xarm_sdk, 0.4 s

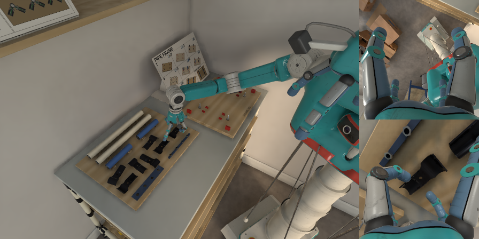R 385 -571 833, 0 0 -100, 44 -90 0, 40, tips 0 -27 111, 97 0 108, 0 27 111, -95 0 110. L 418 -17 1392, 0 0 -100, 0 -100 0, 126, tips 0 73 123, 73 0 123, 0 -73 123, -73 0 123. Base. Camera 744 69 1616, -37 -62 -70, -86 51 0
right.set_servo_cartesian([384.7, -571.4, 833.3, -179.9, 0.2, 26.2])
right.set_gripper_position(272)
right.move_thumb(0.0, -26.9, 111.4)
right.move_index(96.6, 0.0, 108.2)
right.move_middle(0.0, 26.8, 111.1)
right.move_ring(-94.6, 0.0, 110.1)
left.set_servo_cartesian([418.1, -16.6, 1392.5, -179.9, 0.2, 0.0])
left.set_gripper_position(850)
left.move_thumb(0.0, 72.7, 123.1)
left.move_index(72.8, 0.0, 123.1)
left.move_middle(0.0, -72.8, 123.1)
left.move_ring(-72.8, 0.0, 123.1)
base.move(0.0, 0.0, 0.0)

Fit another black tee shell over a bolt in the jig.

right.set_servo_cartesian([384.6, -570.5, 817.4, -180.0, 0.2, 25.9])
right.set_gripper_position(270)
right.move_thumb(0.0, -26.9, 111.5)
right.move_index(97.1, 0.0, 108.1)
right.move_middle(0.0, 26.4, 111.1)
right.move_ring(-97.4, 0.0, 107.3)
left.set_servo_cartesian([418.2, -16.6, 1392.5, -179.9, 0.3, 0.0])
